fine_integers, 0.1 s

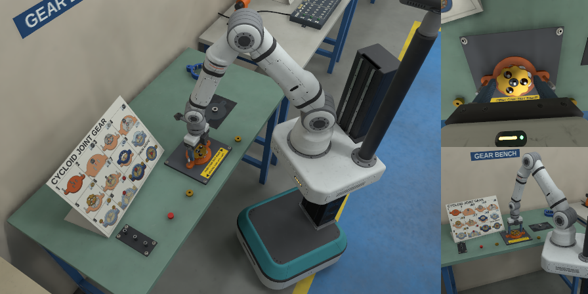R 432 -209 44, 0 0 -100, -82 -57 0, 82. Base. Camera 728 656 1199, -26 -57 -78, -91 42 0
43182,-20862,4447,27825,-14552,24,8172,0,0,0

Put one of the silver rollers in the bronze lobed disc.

43463,-20765,8524,27817,-14551,28,8172,5,0,-1
